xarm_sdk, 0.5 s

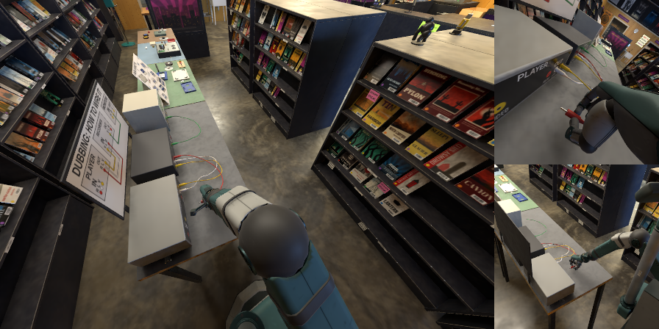R 5 636 33, -18 7 -98, 19 98 3, 1, tips 18 34 106, 19 56 108, 7 45 63. Base. Head 57 51. Camera -19 237 750, 34 52 -78, 84 -54 0
arm.set_servo_cartesian([5.3, 636.2, 32.5, 178.1, -11.1, 169.3])
arm.set_gripper_position(10)
arm.move_thumb(18.2, 34.3, 106.2)
arm.move_index(18.9, 55.9, 107.8)
arm.move_middle(6.6, 44.8, 63.0)
base.move(0.0, 0.0, 0.0)
head.move(57.2, 51.5)

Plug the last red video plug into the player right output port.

arm.set_servo_cartesian([-10.6, 669.4, 31.1, 174.9, -13.1, 169.8])
arm.set_gripper_position(0)
arm.move_thumb(19.2, 39.4, 104.2)
arm.move_index(18.9, 51.3, 105.5)
arm.move_middle(6.6, 44.8, 62.9)
